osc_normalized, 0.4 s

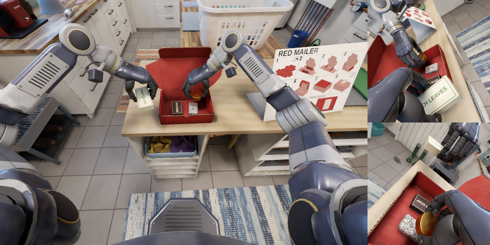R 554 -55 1007, -1 0 -100, -5 100 0, 46, tips 15 16 125, 20 76 125, 5 79 126, -13 72 121, -28 90 109. L 485 148 1064, 0 0 -100, -30 95 0, 44, tips 16 -14 124, 21 -74 125, 4 -73 125, -13 -72 122, -28 -70 110. Base. Head 0 54. Camera 107 0 1427, 58 0 -81, 0 -100 0

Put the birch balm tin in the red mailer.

[0.014, 0.025, -0.322, 0.000, 0.000, 0.000, 0.34, 0.000, 0.000, 0.000, 0.000, 0.000, 0.000, 0.000, 0.000, 0.000, 0.000, 0.000, 0.000, 0.000, 0.000, 0.000, 0.001, 0.001, 0.000, 0.000, 0.000, 0.000, 0.38, 0.000, 0.000, 0.000, 0.000, 0.000, 0.000, 0.000, 0.000, 0.000, 0.000, 0.000, 0.000, 0.000, 0.000, 0.000, 0.000, 0.000, 0.000, 0.000, 0.000]
